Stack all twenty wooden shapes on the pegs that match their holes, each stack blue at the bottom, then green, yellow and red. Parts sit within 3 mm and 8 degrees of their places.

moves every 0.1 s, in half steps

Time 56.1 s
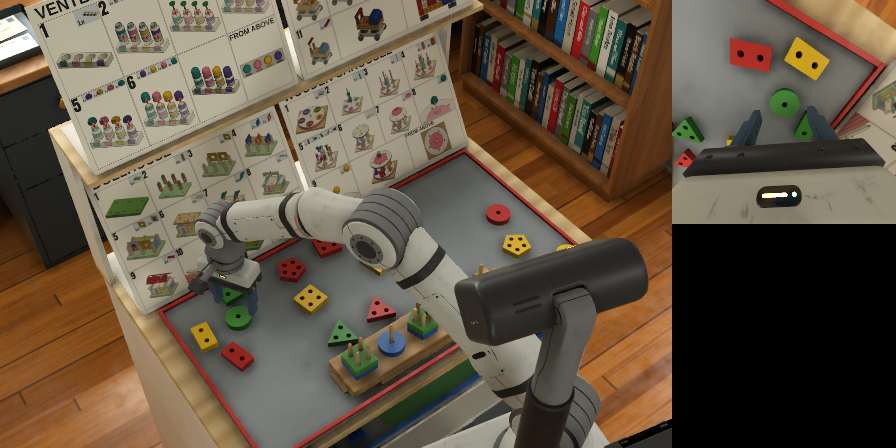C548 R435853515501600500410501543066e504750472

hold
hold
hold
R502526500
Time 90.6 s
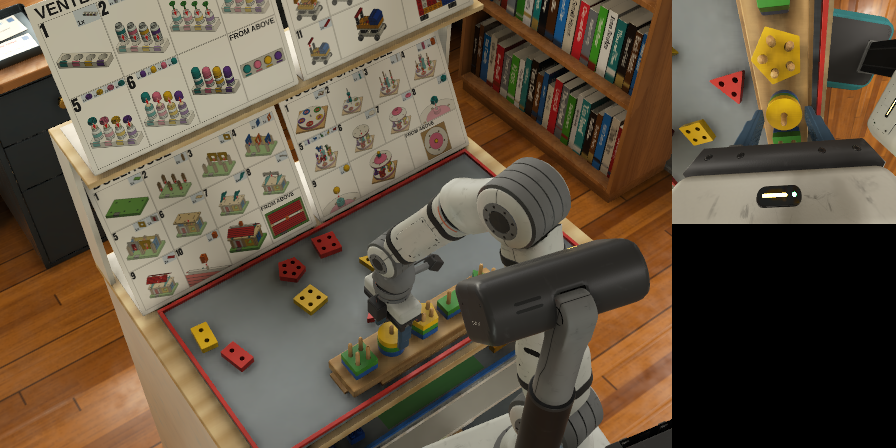C548 R510849495500600500557500418063e549718452

R500496500
R500492500
R500486500
R498468502
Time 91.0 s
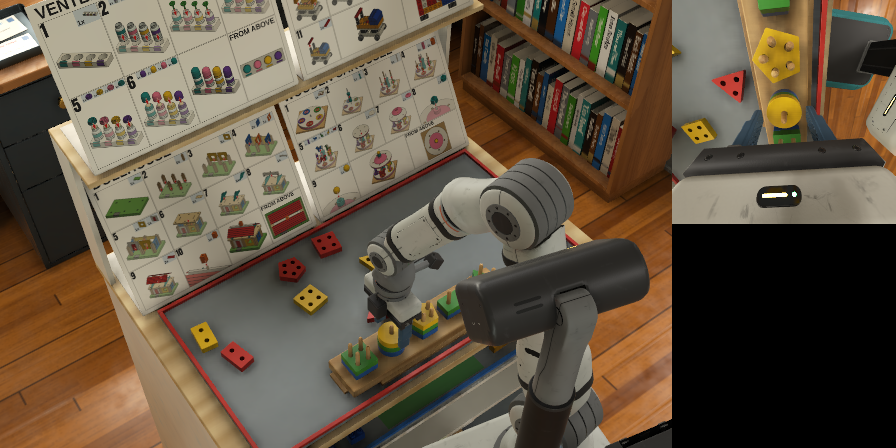C548 R510848495500600500557500418062e550717451

R490452506
R465456529500496500500
R437474553500492500500
R411490574500486500500
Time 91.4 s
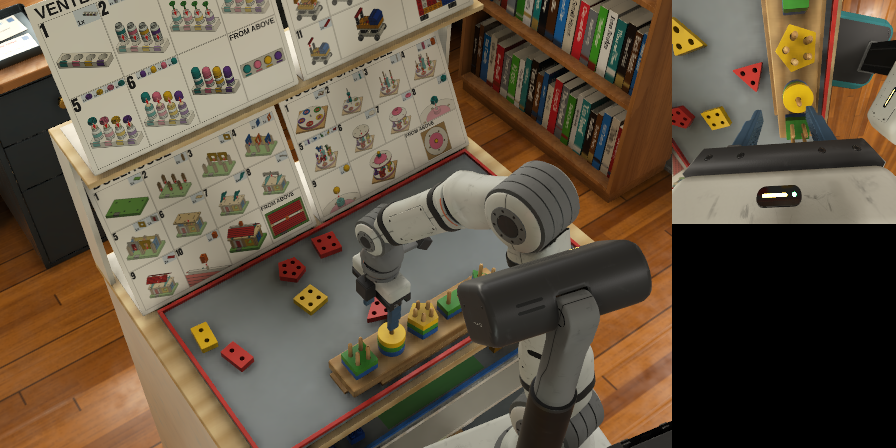C548 R503839501500600500559500419062e550718451

R399498582500484500500
R398508584500484500500
R402522584500482500500
R413544574500484500500
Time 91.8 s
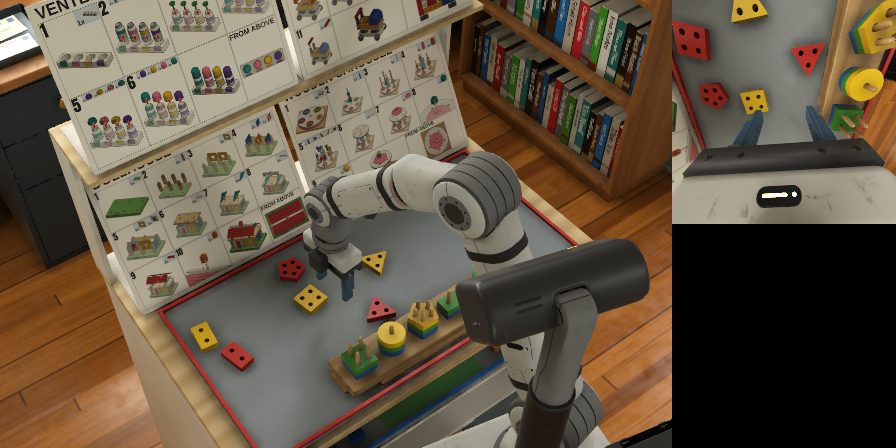C548 R481841518500600500569499427062e534727466

R429560557500488502500
R457560535
R482546514502496502500
R498524502
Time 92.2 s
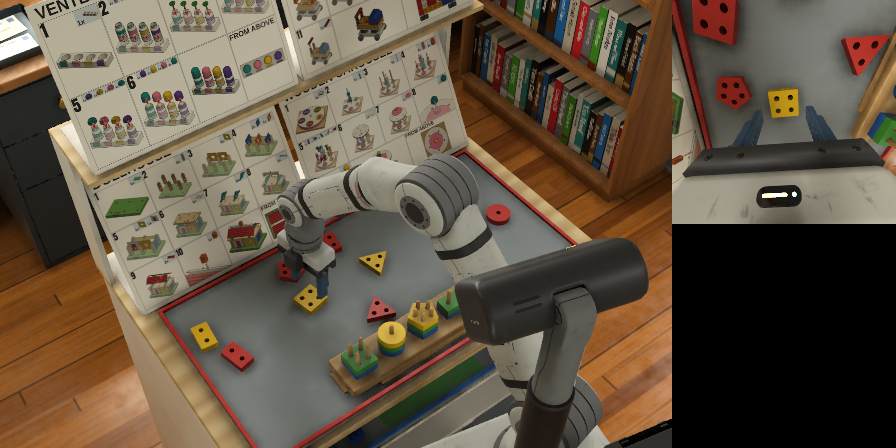C548 R471853527500600499573499431062e523737475

hold
hold
hold
R500526498
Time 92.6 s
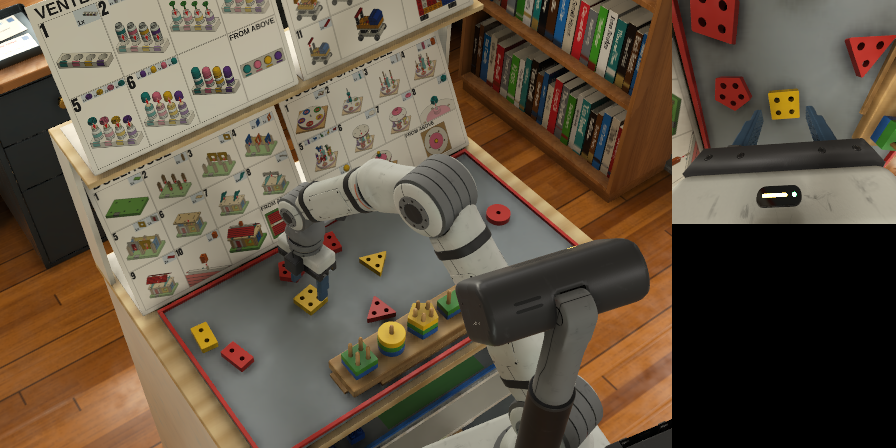C548 R471854527500600500573500432062e523737475

R500550498
R500550500
R500532500500500500485
R502514498
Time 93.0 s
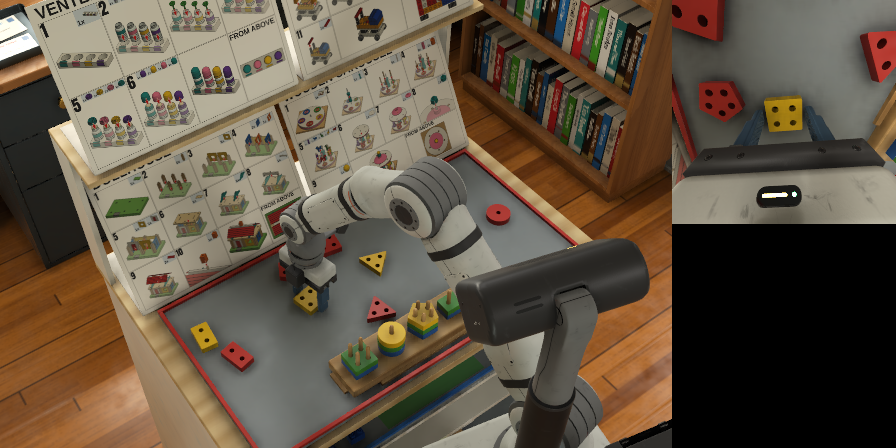C548 R471863526500600500573500432055e520741478

R500506500
R500502500
hold
R500502500500500500496
hold
R500496500
R500488500
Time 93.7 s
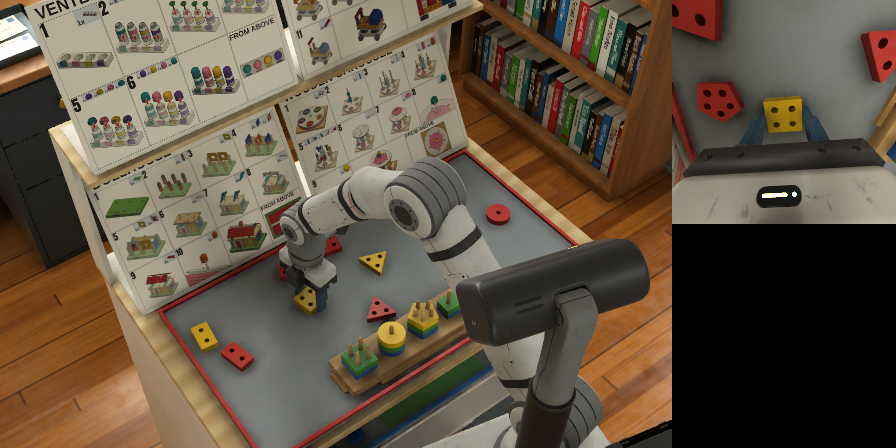C548 R471863526500600500573500432050e520741479

R502466498
R504442494500502500500
R514416478500506500500
R525402458500510500500
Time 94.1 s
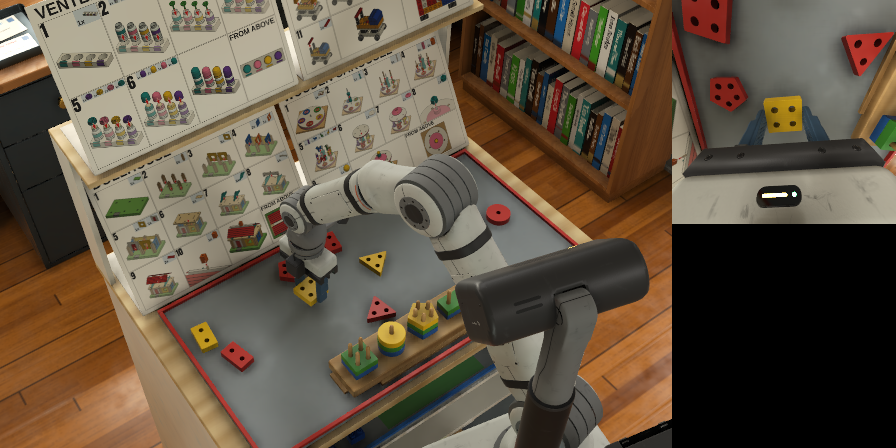C548 R472852524500600500572500430050e525735473

R541414429500514500500
R552440405500516500500
R558470393498516498500
R560490389498516498500
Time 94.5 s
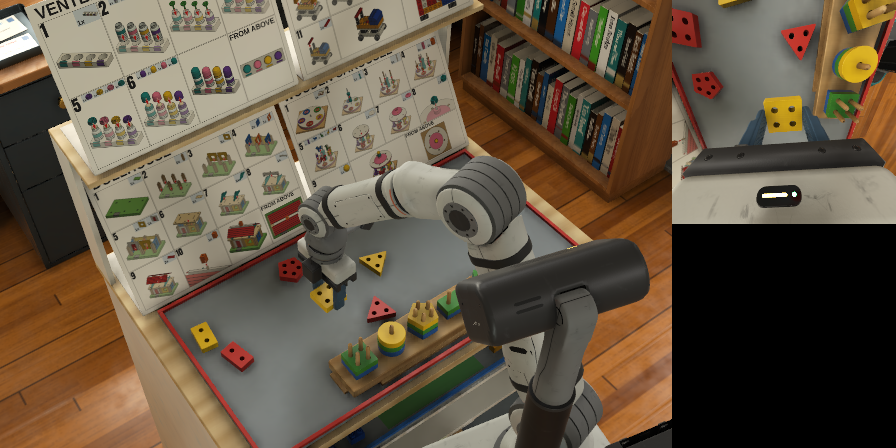C548 R482838506500600501564501423050e538722458

R558502393498514500500
R554508403500512500500
R539512431
R521516460
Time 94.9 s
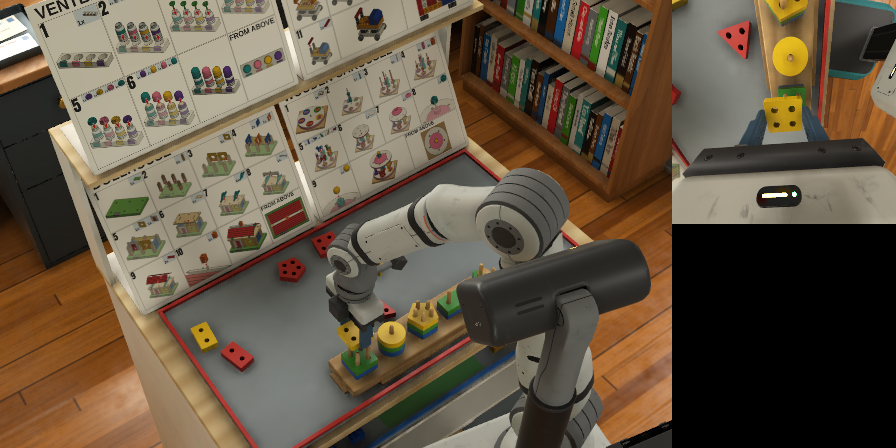C548 R494839486499600501557501418050e548717446

R510512484
R504504494
R500500498498502500500
hold
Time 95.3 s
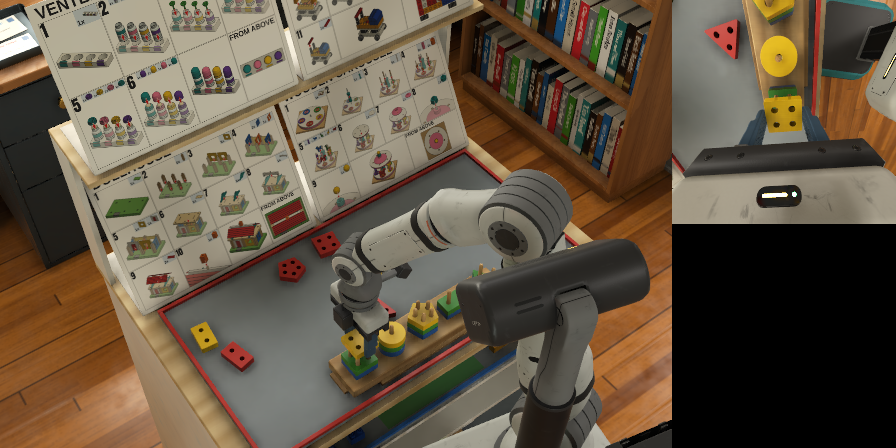C548 R495841484500600500557500418050e549717445

R500500502500500500500
hold
R500506500
R498514500
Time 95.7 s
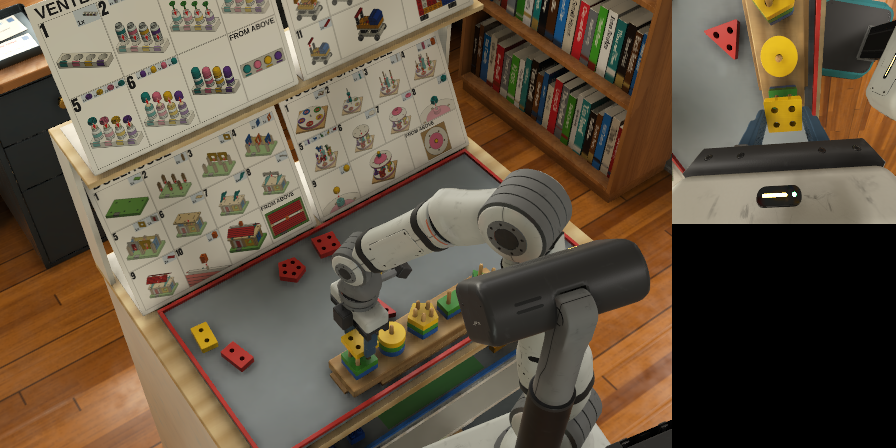C548 R495841484500600500557500418050e548717446

R498518500500498500500
R498520502
R500526500
R500532500
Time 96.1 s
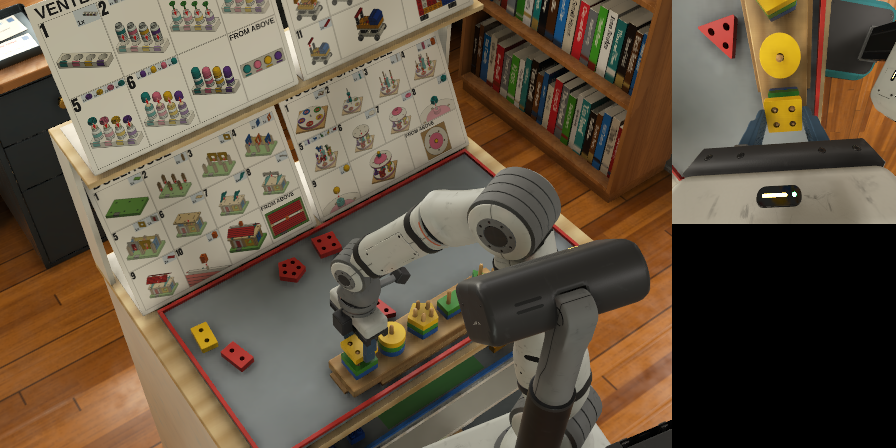C548 R495846485500600500557500418050e545718448

R500528500
R500520500
hold
R500502500
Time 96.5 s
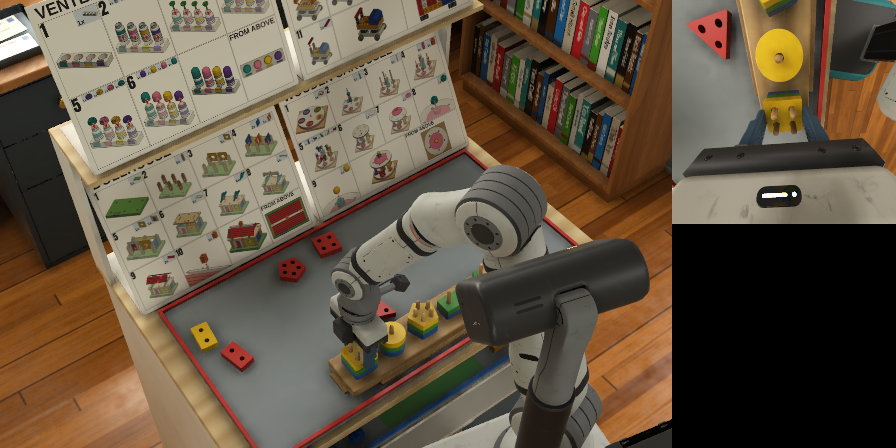C548 R494851485500600500557500418050e542719450

hold
hold
R500498500500500500514
R500498500500500500510
R498496500
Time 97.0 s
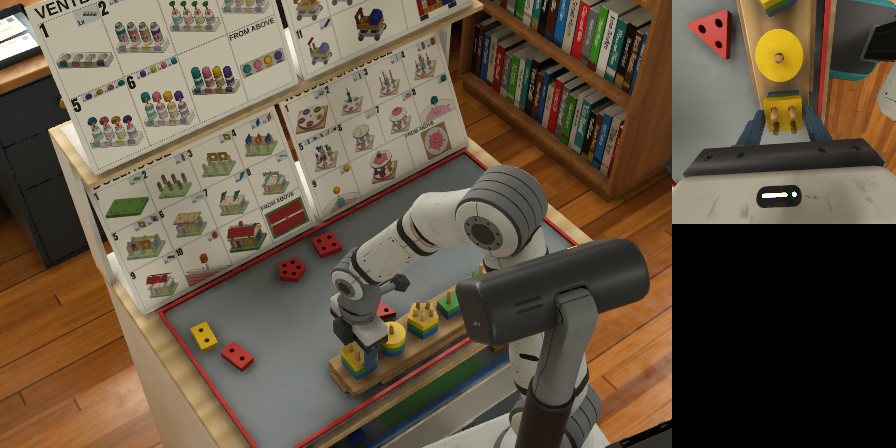C548 R494850485500600500557500418059e542719450

R498496500
R500492500
R502484500
R500464500
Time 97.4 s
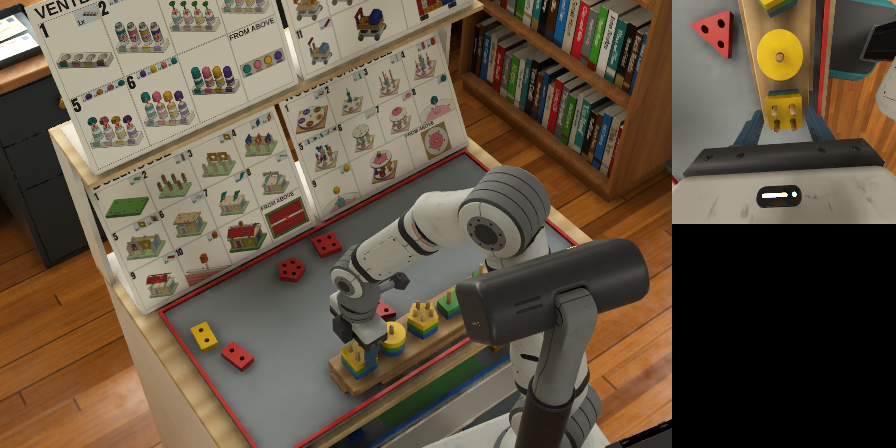C548 R494849485500600500557500418060e543719449

R494448502500498500483
R466454509500488500500
R432470517500474500500
R398488528500452498500
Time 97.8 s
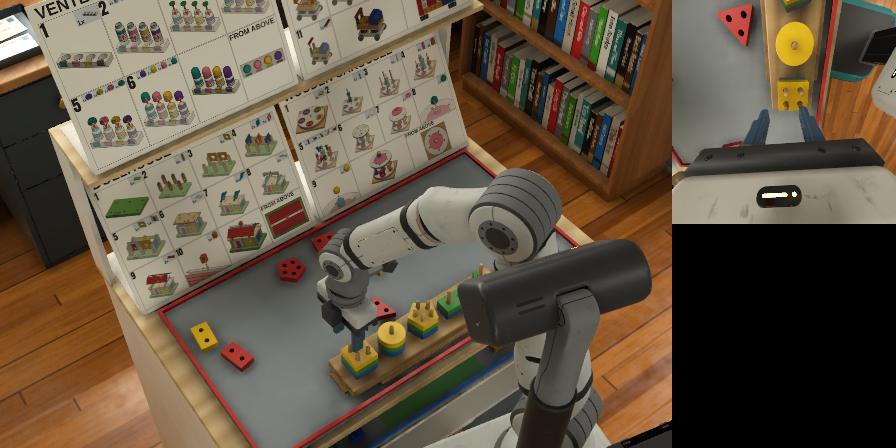C548 R487840486499600500565501424043e544718448

R381496532500432498500
R371500536500422500500
R369502538500420502500
R371502538500420502500
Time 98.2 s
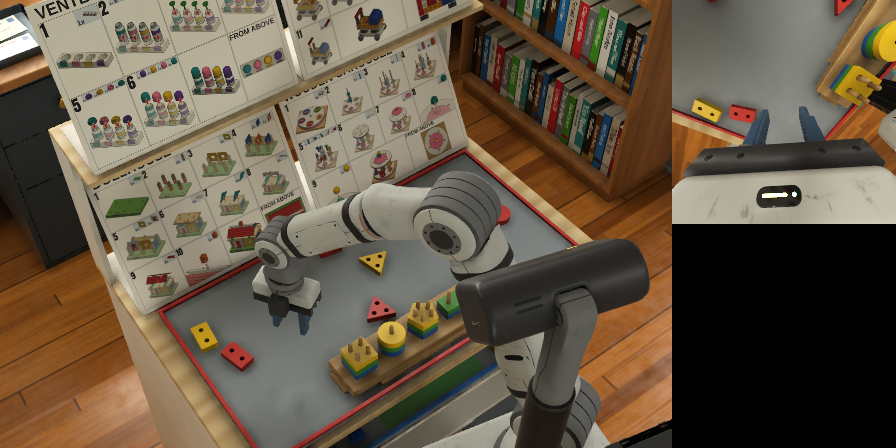C548 R460839494500600500595500468043e526727455

R373502538500418502500
R373510536500418500500
R375522534500422500500
R387542532500436502500
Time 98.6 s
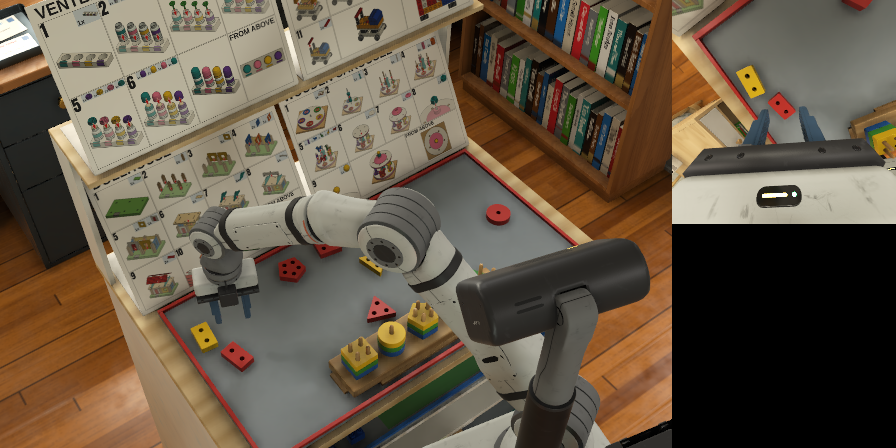C548 R433841501501600500596499527043e507742462

R408558528500454502500
R444558517500474502500
R474546506
R494524502
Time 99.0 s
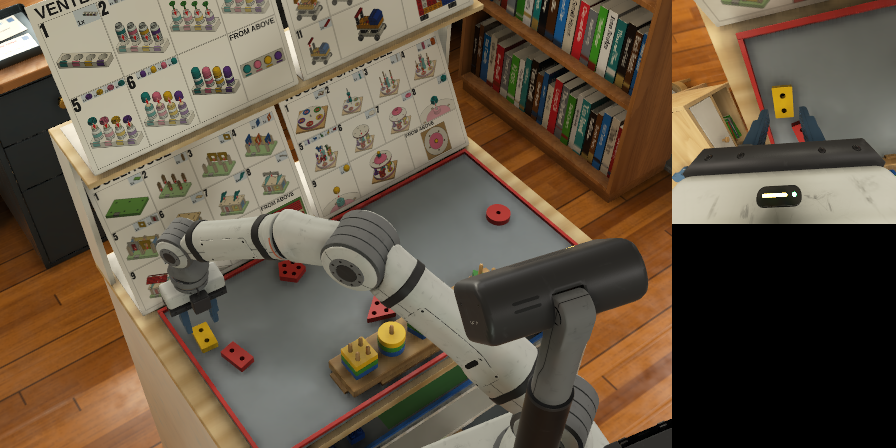C548 R419853505501600499588500548043e496757467

hold
hold
hold
hold
hold
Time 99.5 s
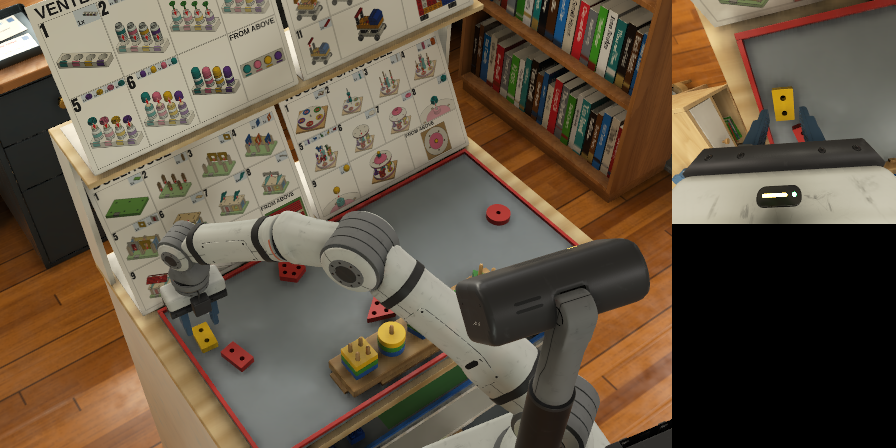C548 R419854505500600500588500548043e495757467

R500526500500498500500
R500550500
R500548500
R500528500
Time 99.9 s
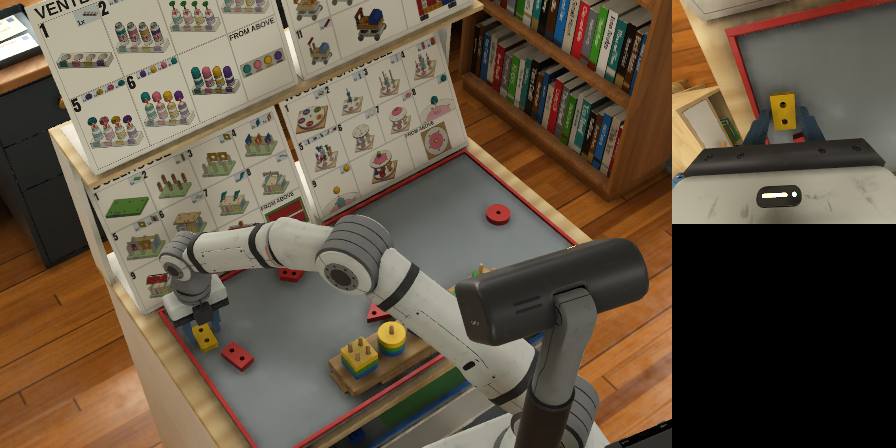C548 R419861505500600500587500549043e494761468

R500512500
R500508500500500500488
R500504500
hold
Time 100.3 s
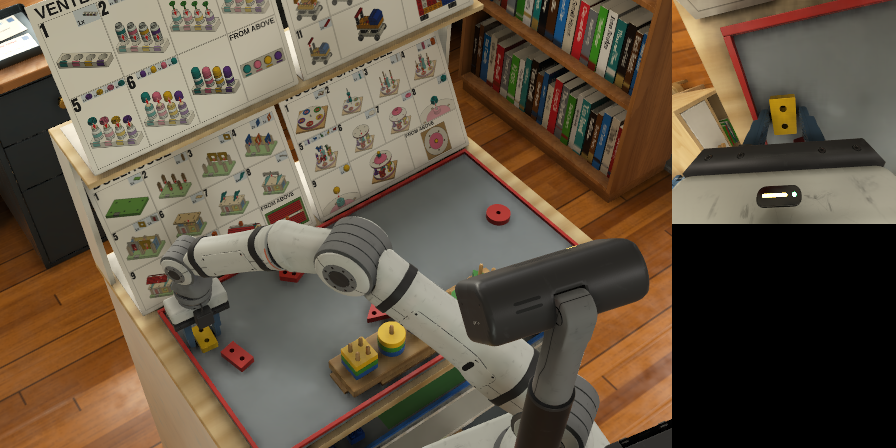C548 R419863505500600500587500549038e493762468

R500500500
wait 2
R500500500500500500496
R500496500
R502486500
R506464500
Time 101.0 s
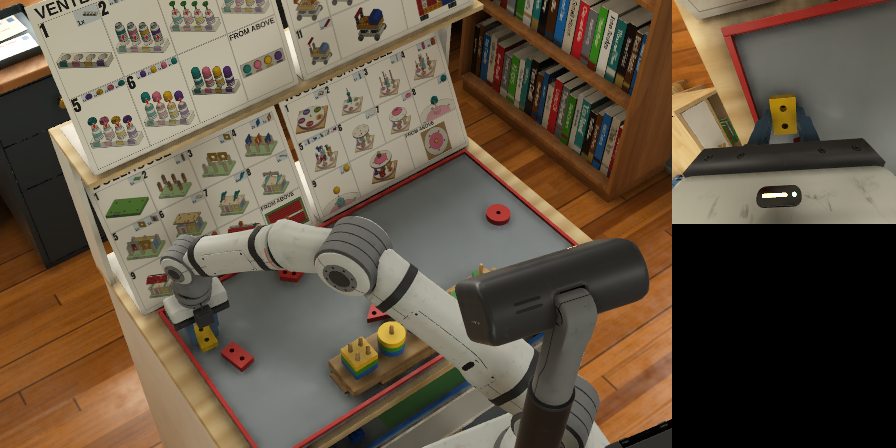C548 R419862505500600500587500549034e493761468

R514440500500498500500
R536418501500490500500
R564410505500480500500
R594422508500464500500
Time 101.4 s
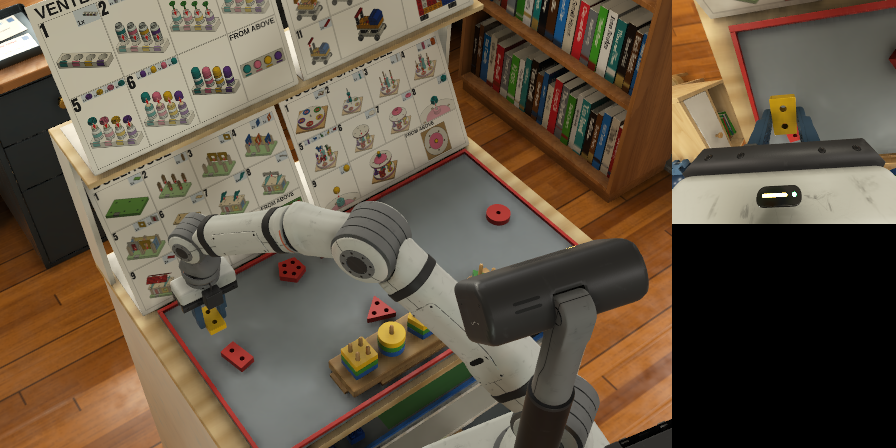C548 R427847506499600500583500555034e502749466

R614444510500452498500
R626466510500446498500
R630480510500442498500
R630492510500440498500
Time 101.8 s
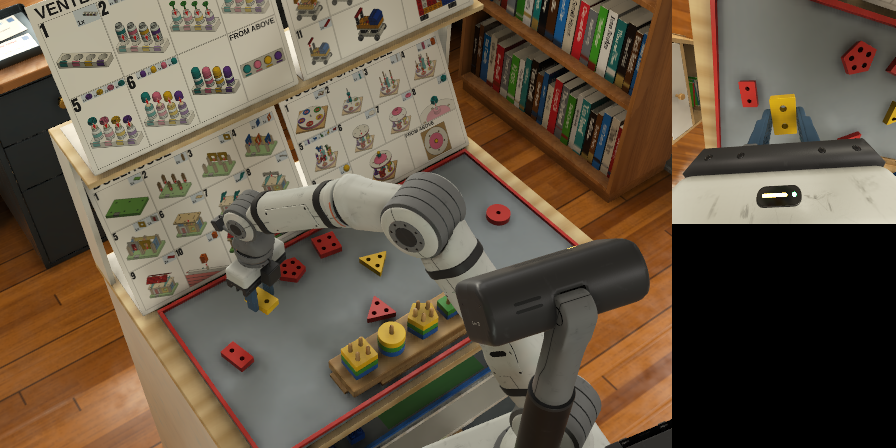C548 R453838508499600500556500583034e520733463

R630498512500440498500
R630500512500440498500
R632500512500440500500
R630500512500440500500
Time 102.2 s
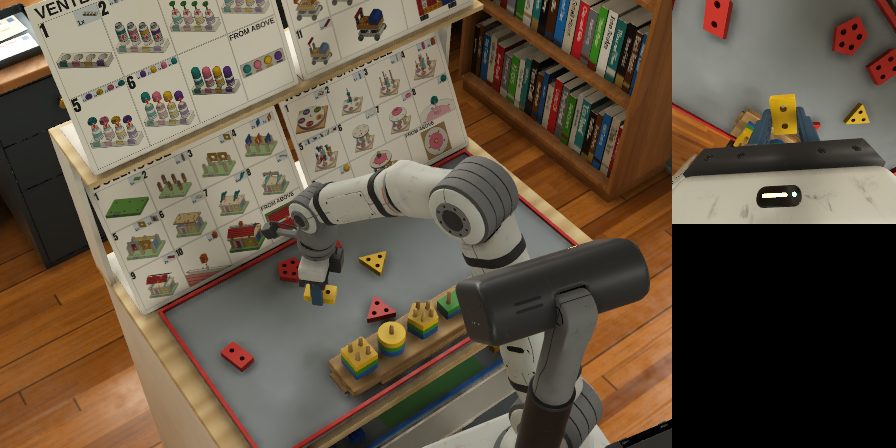C548 R480838511499600500515500599034e536724460

R630498512500440498500
R630498512500440498500
R632500512502442498500
R632504512502444498500
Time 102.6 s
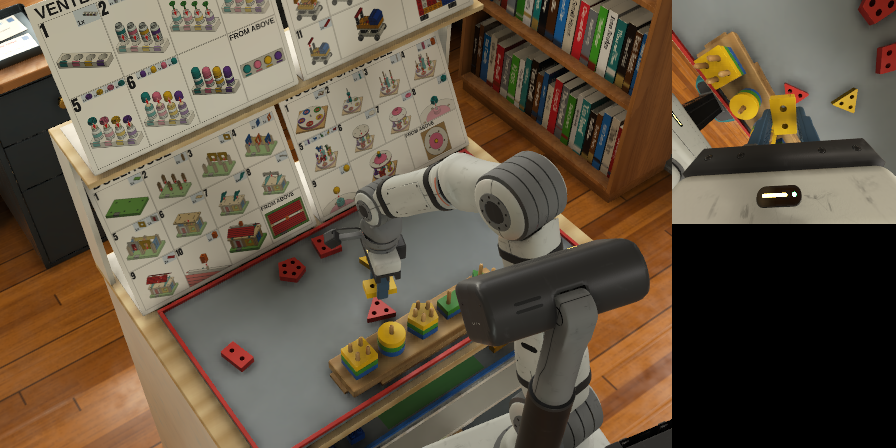C548 R508838513499600500471500596034e551719456

R630504512500450498500
R626506510500462498500
R614508510500476498500
R584512508500488498500
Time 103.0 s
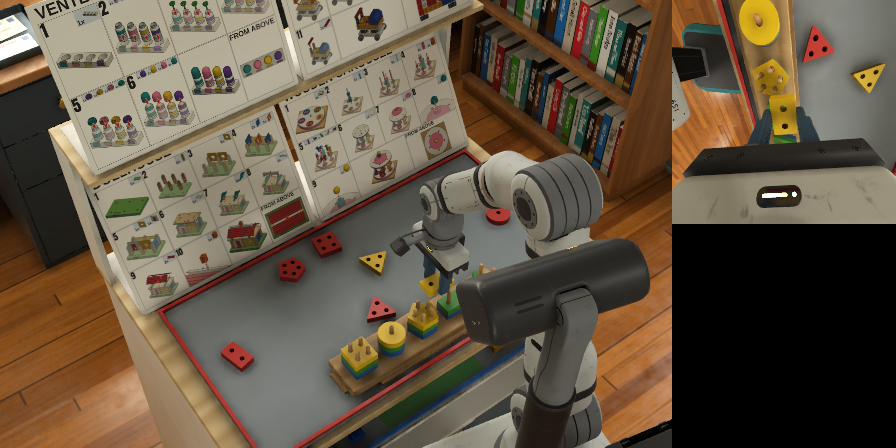C548 R535839515499600500445500584034e561716453

R550514507500494498500
R522510506
R508504502
hold
